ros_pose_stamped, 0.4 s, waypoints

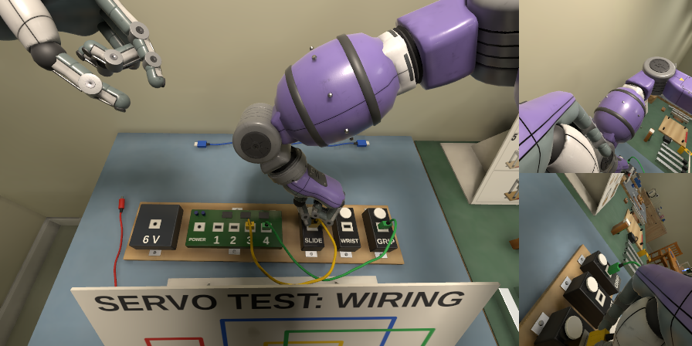R 297 -108 897, -37 -2 -93, -7 -100 5, 3, tips 13 34 124, 16 60 126, 7 45 63, -11 43 56. L 315 114 1199, -53 -63 -57, -77 64 0, 11, tips 15 -28 125, 16 -65 126, 6 -44 74, -10 -40 66. Base. Head 0 59. Camera 136 0 1339, 52 0 -86, 0 -100 0
right_pose: {position: {x: 0.2966, y: -0.1084, z: 0.8965}, orientation: {x: 0.981, y: -0.039, z: -0.190, w: 0.019}}
right_gripper: {position: 0.0034}
right_thumb: {thumb_x: 0.0130, thumb_y: 0.0341, thumb_z: 0.1235}
right_index: {index_x: 0.0158, index_y: 0.0598, index_z: 0.1258}
right_middle: {middle_x: 0.0067, middle_y: 0.0452, middle_z: 0.0629}
right_ring: {ring_x: -0.0105, ring_y: 0.0432, ring_z: 0.0560}
left_pose: {position: {x: 0.3149, y: 0.1138, z: 1.1989}, orientation: {x: 0.376, y: -0.803, z: 0.196, w: 0.419}}
left_gripper: {position: 0.0114}
left_thumb: {thumb_x: 0.0147, thumb_y: -0.0280, thumb_z: 0.1246}
left_index: {index_x: 0.0156, index_y: -0.0653, index_z: 0.1259}
left_middle: {middle_x: 0.0062, middle_y: -0.0437, middle_z: 0.0740}
left_ring: {ring_x: -0.0102, ring_y: -0.0404, ring_z: 0.0662}
base: {forward: 0.0000, left: 0.0000, turn_left: 0.000}
head: {pan: 0.001, tilt: 1.028}

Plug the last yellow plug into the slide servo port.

right_pose: {position: {x: 0.2961, y: -0.1096, z: 0.8891}, orientation: {x: 0.981, y: 0.027, z: -0.190, w: 0.030}}
right_gripper: {position: 0.0000}
right_thumb: {thumb_x: 0.0203, thumb_y: 0.0720, thumb_z: 0.1046}
right_index: {index_x: 0.0236, index_y: 0.0202, index_z: 0.1026}
right_middle: {middle_x: 0.0067, middle_y: 0.0451, middle_z: 0.0627}
right_ring: {ring_x: -0.0105, ring_y: 0.0436, ring_z: 0.0555}
left_pose: {position: {x: 0.3155, y: 0.1134, z: 1.1988}, orientation: {x: 0.376, y: -0.803, z: 0.196, w: 0.419}}
left_gripper: {position: 0.0110}
left_thumb: {thumb_x: 0.0146, thumb_y: -0.0281, thumb_z: 0.1247}
left_index: {index_x: 0.0155, index_y: -0.0643, index_z: 0.1250}
left_middle: {middle_x: 0.0061, middle_y: -0.0437, middle_z: 0.0742}
left_ring: {ring_x: -0.0102, ring_y: -0.0404, ring_z: 0.0663}
base: {forward: -0.0001, left: 0.0000, turn_left: 0.000}
